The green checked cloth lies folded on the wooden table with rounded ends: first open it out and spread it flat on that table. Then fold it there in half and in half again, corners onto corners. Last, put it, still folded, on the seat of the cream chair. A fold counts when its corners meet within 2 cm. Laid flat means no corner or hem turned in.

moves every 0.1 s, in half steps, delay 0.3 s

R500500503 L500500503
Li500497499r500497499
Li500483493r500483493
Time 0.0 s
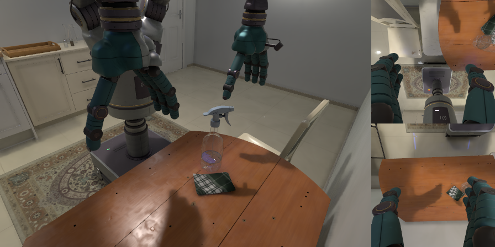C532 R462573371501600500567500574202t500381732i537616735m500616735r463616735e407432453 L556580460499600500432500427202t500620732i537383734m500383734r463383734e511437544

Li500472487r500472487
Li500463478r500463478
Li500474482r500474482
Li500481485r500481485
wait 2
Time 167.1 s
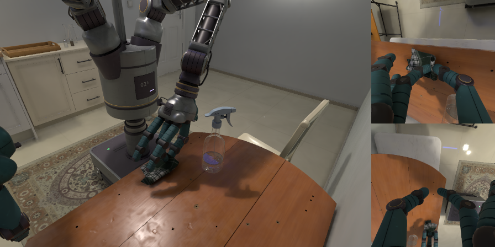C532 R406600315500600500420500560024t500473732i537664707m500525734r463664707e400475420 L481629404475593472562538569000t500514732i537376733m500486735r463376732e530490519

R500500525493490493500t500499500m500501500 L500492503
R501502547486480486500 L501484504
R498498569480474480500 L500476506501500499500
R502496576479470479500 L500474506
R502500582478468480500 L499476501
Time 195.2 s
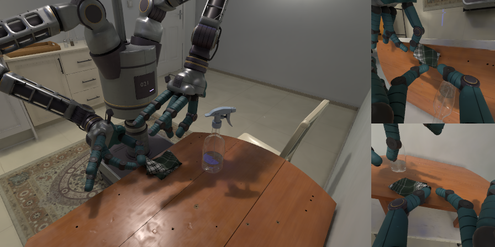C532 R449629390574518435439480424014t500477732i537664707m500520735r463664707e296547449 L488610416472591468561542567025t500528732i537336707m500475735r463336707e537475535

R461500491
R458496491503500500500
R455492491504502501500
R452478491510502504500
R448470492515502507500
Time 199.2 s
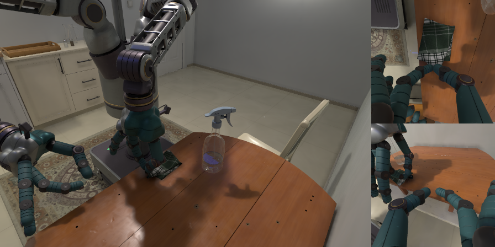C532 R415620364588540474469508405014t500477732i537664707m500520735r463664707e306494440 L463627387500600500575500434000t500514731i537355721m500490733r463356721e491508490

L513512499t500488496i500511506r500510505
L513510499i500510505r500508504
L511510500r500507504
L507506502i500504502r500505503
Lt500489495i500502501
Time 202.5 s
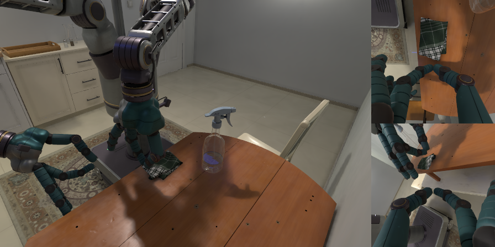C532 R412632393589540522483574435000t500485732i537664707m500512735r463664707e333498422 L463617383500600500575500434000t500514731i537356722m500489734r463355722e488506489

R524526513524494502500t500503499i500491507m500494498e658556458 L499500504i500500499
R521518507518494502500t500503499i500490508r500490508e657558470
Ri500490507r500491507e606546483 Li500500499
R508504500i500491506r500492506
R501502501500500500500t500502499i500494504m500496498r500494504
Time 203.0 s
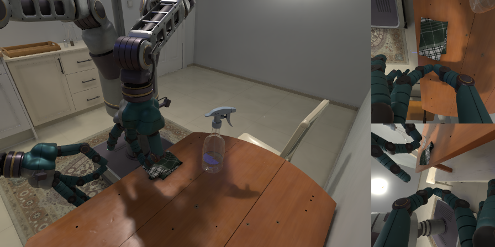C532 R418638396587533536485589456000t500486732i537656713m500511735r463655714e367513410 L463617383500600500575500434000t500514731i537355722m500489734r463355721e488506490

hold
hold
R500500503i500499501 L522510520t500499500i500498499m500501500r500498498
L545520537t500505500i500491494m500495500r500491493
L570528555t500510501i500486490m500489501r500484488
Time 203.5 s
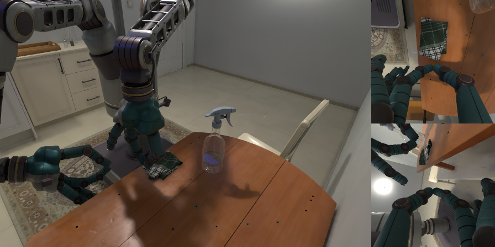C532 R420639396587532539486590458000t500486732i537646720m500511735r463645721e373515410 L463617383500600500575500434000t500514731i537355721m500489734r463355721e488506490

R501500501 L574532559t500511500i500485489m500488500r500485488
L563538550i500489491r500489492
R500500503t500502499 L542544537t500504500m500496500
Rm500497499 L518542521
L506534509t500500501m500501500
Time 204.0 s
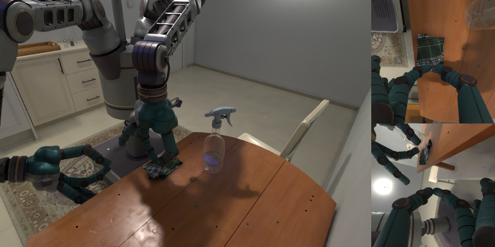C532 R420639396587532539486590458000t500486732i537645721m500511735r463645721e373516410 L478624394501600499575499434019t500525732i537338709m500478734r463338708e504502497

Rt500501499 L499518504
Rm500497498 L496508507500500500500t500498499i500501501m500503499r500501501
L487502515t500495498i500506506m500507498r500507506e506502503
L479502521t500495498i500510508m500507498r500510508
Rm500497499 L473500524t500497499i500510508m500503499r500510508
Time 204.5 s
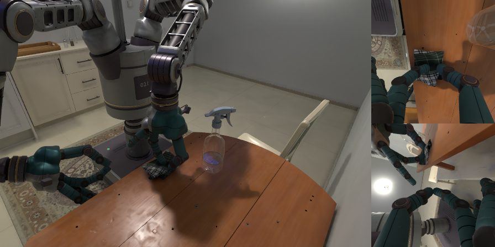C532 R420639396587532539486590458000t500486732i537645721m500511735r463645721e373515410 L480631397500600500575500434019t500526732i537336707m500478734r463336707e506505498

L473498524t500499500i500510508r500510508
L477490522i500510507m500498501r500510507
L483482520t500500501r500509506
L488470514497502500500t500503501i500501500m500495502r500501500
L487466513493504496500t500508501i500488491m500491502r500488491
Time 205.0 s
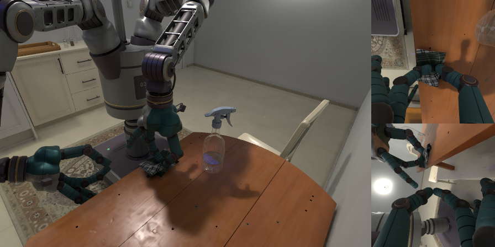C532 R420639396587532539486590458000t500486732i537645721m500511734r463645721e373515410 L474631402500600500575499434010t500522731i537351719m500483732r463351719e508502500

L481470515482508487500t500511500i500482486m500488501r500483487
L471478522475514480500t500509500i500485488r500486489
L466484531469516474500r500492493e477414517
L464486532469518474500r500496497
L464490532469518474500
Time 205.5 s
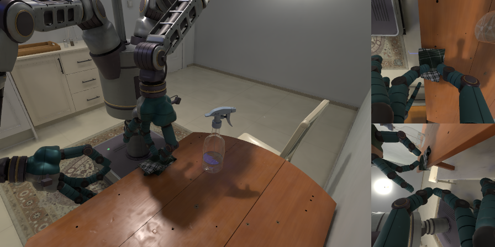C532 R420639396587531539486590459000t500486732i537645721m500511734r463645721e373516410 L471625404506599490573489432029t500530732i537341711m500473734r463341711e508488503

L466494531469518474500
L464502529469516474500e442466486
L466508528469516474500e451492478
L469514525469516477500e459516473
L469518522468516478500e462536467
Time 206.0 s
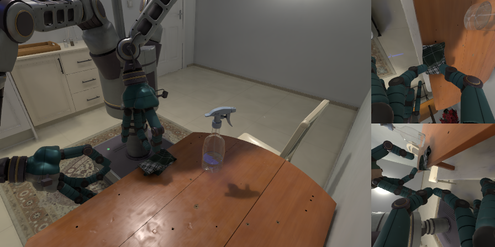C532 R420639396587531539486590458000t500486732i537645721m500511734r463645721e373516410 L463622410525588460555453431036t500534732i537336707m500470734r463335706e496470504

L471526519466514480500
L471530517465514478500
L473536515464516480500
L472540514464516480500
L473542512462514481500
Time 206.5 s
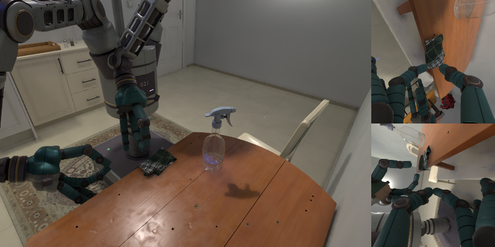C532 R420639396587532538486590458000t500486732i537645721m500511734r463645721e373515410 L455625414533564431533424445036t500534732i537336707m500470734r463336706e486480496

L473542512464512480500e407610453
L476538512466510480500e389596460
L481530510472508483500e386576472
L490518507483502488500e425546486
Le468516495
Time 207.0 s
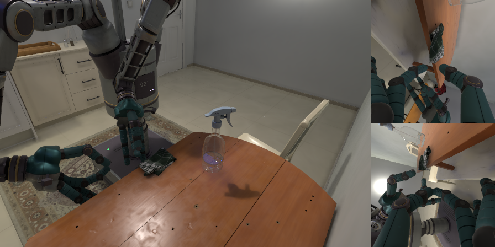C532 R420639396587532538485590458000t500486732i537645721m500511734r463645721e373515410 L449633416531537413515407466036t500534732i537336707m500470734r463336707e468505484

hold
L503498500500500500500
Rt500502499
L501502501500500500500
L506502494e492488500
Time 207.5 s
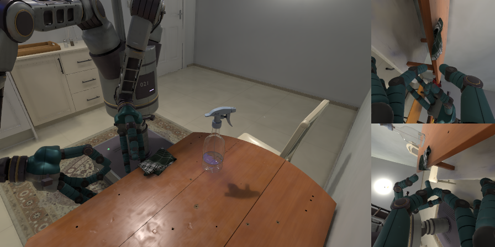C532 R420639396587532539486590458000t500486732i537645721m500511734r463645721e373515410 L446635417531526408509403476036t500534732i537336706m500469734r463336707e458511483

L512506480503500500500e473482501
L517512466504500501500e459472501
L522512456504500501500e456470501
L525510456504498501500e459472501
L520508464506498500500e458474502
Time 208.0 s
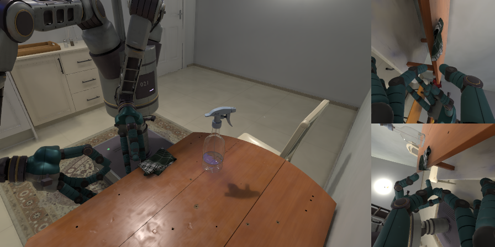C532 R420639396587532539486590458000t500486731i537645721m500511734r463645721e373515410 L448637413530527408509404475036t500534732i537336706m500469734r463336706e454510483

L517502469e465474504
L517498475e484476504
L513496482
L506492494
Rt500501499 L499488501
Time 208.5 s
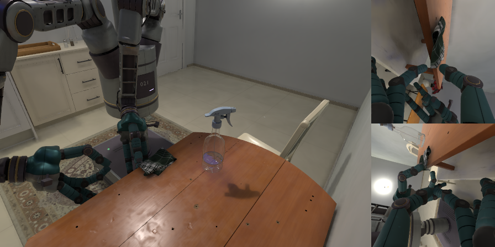C532 R420639396587532539486590458000t500486731i537645721m500511734r463645721e373515410 L453638404531528409509404473036t500534732i537336706m500469734r463336707e445505483

L494490506
L494490506
L494490508
L494490508
L496490507
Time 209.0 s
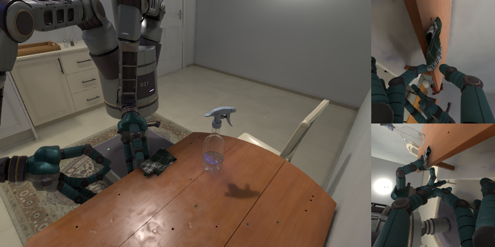C532 R420639396587532539486590458000t500485731i537645721m500511734r463645721e373515410 L454636402531529409509404472036t500534732i537336706m500469734r463336707e445502483

L497488503
L500486500
L503488500
L504492499
hold
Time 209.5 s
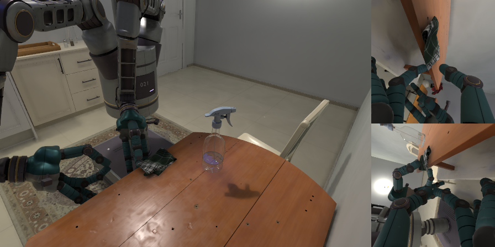C532 R420639396587532539486590458000t500485731i537645721m500510734r463645721e373515410 L453633403531529410509404472036t500534732i537336706m500469734r463336707e445500484

hold
L500500503
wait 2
L501502504t500496500m500504500
L500506506
L500508506t500496500m500504500
L500506503t500496500m500504500
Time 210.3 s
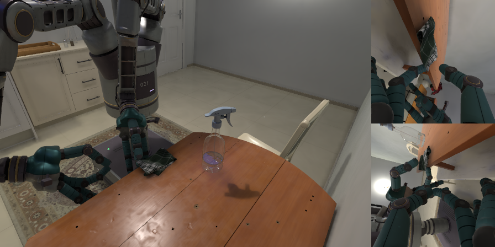C532 R420639396587532539486590458000t500485731i537645721m500510734r463645721e373515410 L453632403531529410509404472036t500534732i537336706m500470734r463336707e445499484

Rt500502500 Lt500496500m500504500
Lt500496500m500504500
Lt500496500m500505500
Rt500502499 L501500501t500496500m500505500
Lt500496501m500505500
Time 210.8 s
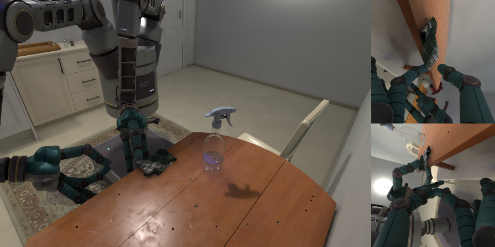C532 R420639396587532539486590458000t500485732i537645721m500510734r463645721e373515410 L453633403531529410509404472023t500527731i537336706m500475735r463336707e445500484

Lt500496501m500506500
Lt500496500m500507499
Lt500494500m500507499
Lt500494500m500508499
Lt500495500
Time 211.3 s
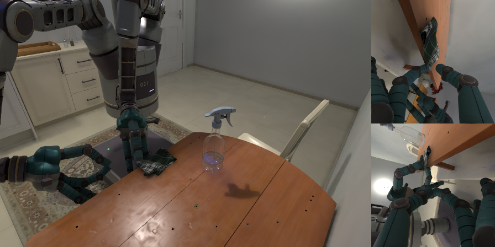C532 R420639396587532539486590458000t500486731i537645721m500511734r463645721e373515410 L453633403531530410510404472015t500522732i537336706m500478736r463336707e445500484

Lt500495500m500508499
L501498499t500495500m500508499
L499496501t500495500m500509499
Lt500495500m500509498
L501494501t500495499m500510498
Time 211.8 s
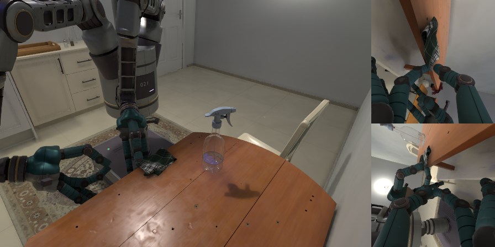C532 R420639396587532539486590458000t500486731i537645721m500511734r463645721e373515410 L453634404531530410510405472004t500514732i537336706m500482736r463336707e445499484

L501494501t500495498i500501501m500510496r500501501
Lt500490496i500507506m500518493r500505504
Lt500486493i500510508m500524489r500510509
Lt500487494i500510508m500523490r500510508
Lt500491496i500510508m500517493r500510508
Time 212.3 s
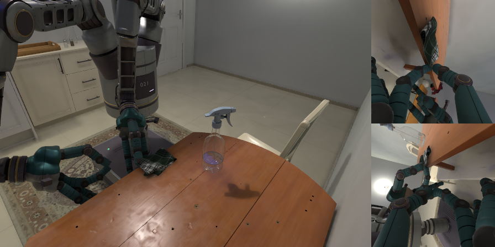C532 R420639396587532539486590458000t500486731i537645721m500511734r463645721e373515410 L453632404531529410510404472000t500512733i537337707m500484737r463336707e445499484

Lt500492497i500510507m500515494r500510508
Li500511507r500511507
Li500511507r500511507
Li500511506r500508505
Li500511506r500510506
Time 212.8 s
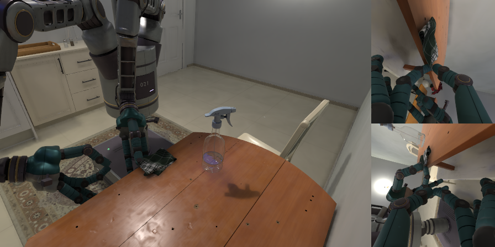C532 R420639396587532539486590458000t500486731i537645721m500511734r463645721e373515410 L453632404531529409509404472000t500512733i537355721m500484737r463354721e444499484

Li500511506
L503496503500502500500i500510505r500505503
L508490503501504501500i500508504r500503501
L515484504503504503500
L521478505501506504500r500502501
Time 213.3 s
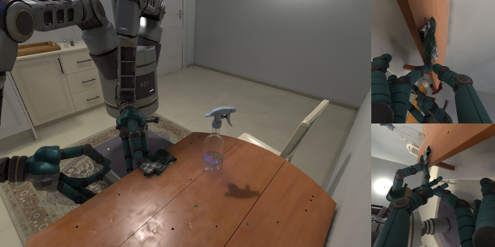C532 R420639396587532539486590458000t500486731i537645721m500511734r463645721e373515410 L453632404531529409509404472000t500512733i537370729m500484737r463367729e445499484

L523480506501506507500r500504502
L524486507501506513500t500491496m500516493e527468507
L524490507500506517500t500490495m500518492r500502501e457468508
L520502512501506516500t500488495m500520491r500502500e378480510
L511512514503504511500t500487494m500522490e326502516
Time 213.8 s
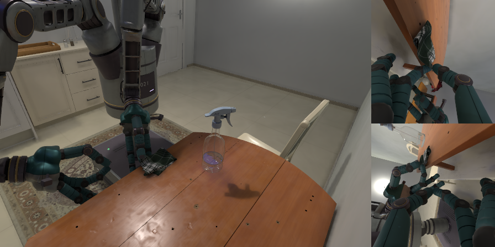C532 R420639396587532539486590458000t500486731i537645721m500511734r463645721e373515410 L457628404526532409512405470000t500512733i537376732m500484737r463371731e451491486

L513506513501500507500t500486494m500524490r500502500e314520524
L513486499499498504500t500485494m500525489r500502501e310528537
L509476492499498501500e354520536
Rm500498499 L499484493e416506526
hold
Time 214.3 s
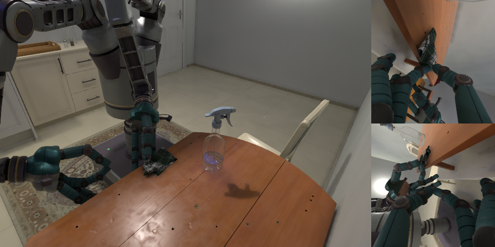C532 R420639396587532539486590458000t500486731i537645721m500511734r463645721e373515410 L462628407517535408523408469000t500512733i537376732m500485737r463375732e416493490

Rt500501499 L494502503m500524489
Lt500489495i500501500m500519492r500501500
L500500503t500492497m500515494
hold
Li500499500r500499500
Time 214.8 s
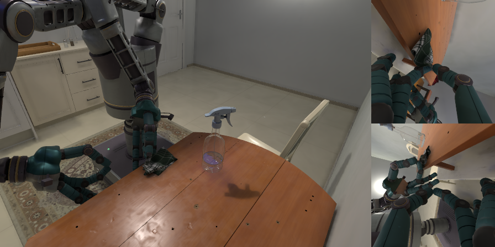C532 R420639396587532539486590458000t500485731i537645721m500511734r463645721e373515410 L462625405517534408523408470000t500512733i537376732m500485737r463376733e406494493

Rm500497499
hold
Rt500502500
hold
hold
Rt500502499
hold
hold
hold
hold
hold
hold
hold
hold
hold
hold
hold
hold
hold
hold
hold
hold
hold
hold
hold
hold
hold
hold
hold
hold
hold
Rm500498499
hold
hold
hold
hold
hold
hold
Rm500497499
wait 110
Rm500496499
hold
hold
Rm500497499
hold
hold
hold
hold
hold
hold
hold
hold
hold
hold
hold
hold
hold
hold
hold
Rm500498499
hold
hold
hold
hold
hold
hold
hold
hold
hold
hold
hold
hold
hold
hold
Rm500497499
hold
hold
hold
hold
L500500503500498500500
L500498503500494497500e496488504
L497498503503488494500e496480507
L496496501504482490500t500491496e491472511
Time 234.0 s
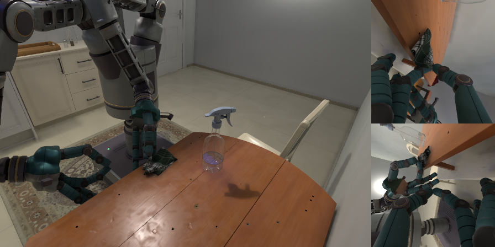C532 R420639396587532539486590458000t500485731i537645721m500510734r463645721e373515410 L462626405518534408523408470000t500512733i537376732m500485737r463376733e406494493

L496496501504480487500t500490496m500518493e479474515
L496496501504480487500t500489495m500520492e484480513
L497498503504486493500t500487495m500521491
L497500503t500486494m500523490e520482497
L500500503t500485493m500525489e540484489
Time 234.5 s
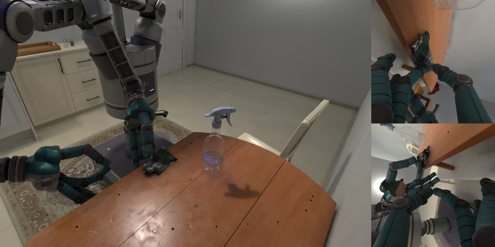C532 R420639396587532539486590458000t500485731i537645721m500510734r463645721e373515410 L462625405535535413519407470000t500512733i537376732m500485737r463376733e403490495

L501500501t500489495m500519492e550488485
Lt500490496i500501500m500518493r500501500e553488485
L499500501499498499500t500492497m500515494e535492491
L499498501500492494500
L497498503500492494500t500491496i500499500m500517493r500499500
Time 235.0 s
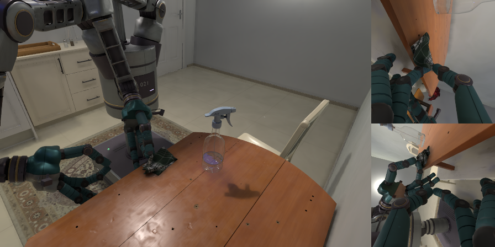C532 R420639396587532539486590458000t500485731i537645721m500510734r463645721e373515410 L462625405536536414519407470000t500512733i537376732m500485737r463376733e411487493

L497498503500494497500t500489495m500519492
Lt500491496m500517493
Lt500492497m500515494
hold
hold
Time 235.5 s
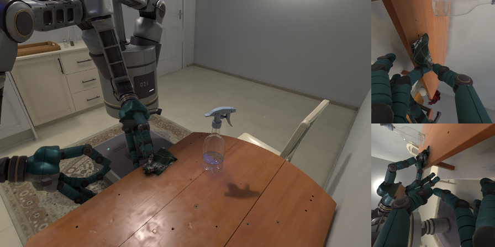C532 R420639396587532539486590458000t500485731i537645721m500510734r463645721e373515410 L462625406542535416518406470000t500512733i537376732m500485737r463376733e410487493

hold
Le509498497
Le533494491
Le551492487
Lt500491496e561492485
Lt500490496m500518493e548494489
Lt500488495m500520491r500500499
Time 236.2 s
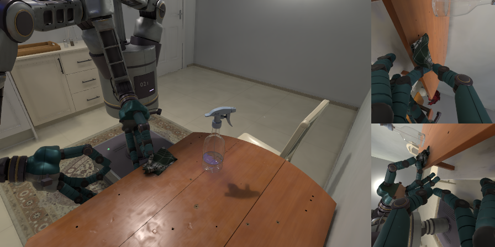C532 R420639396587532539486590458000t500485731i537645721m500510734r463645721e373515410 L462625406542535416518406470000t500512733i537376732m500485737r463376733e415486492

Lt500489495m500519492
Lt500492497m500515494
hold
hold
R499496501499500501500
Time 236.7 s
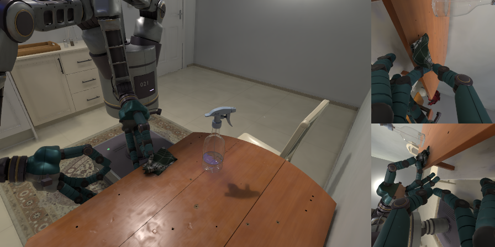C532 R420639396587532539486590458000t500485731i537645721m500510734r463645721e373515410 L462625405542535416518406470000t500512733i537376732m500485737r463376732e421485491

R489476494489500503500t500501500i500502499m500498499r500502499
R479448484479500504500t500498500i500510493m500502500r500510493
R468422476469500508500t500495500i500516488m500506500r500516488
R465412473466498511500t500495500i500515488m500507500r500515488
R471408470463496511500m500505500
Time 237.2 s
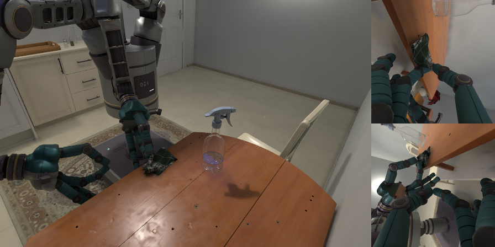C532 R418635395587535536485587452000t500485731i537649719m500511734r463649719e373508410 L462625405542535416518406470000t500512733i537376732m500485737r463376732e421485490

R479412467462490512500m500502500
R498420463462482515500
R516426456462474518500t500501500i500501499m500499500r500501499
R535432452462468518500
R543436450463462519500e549426539
